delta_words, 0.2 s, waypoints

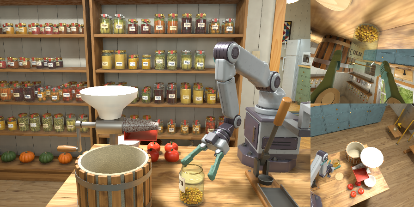R 137 385 750, -63 59 -51, 63 0 -78, 100. Camera 487, 0 22 97, 100 0 0

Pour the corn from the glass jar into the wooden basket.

R left 7 down 17 near 5 tipnear 1 tipleft 2
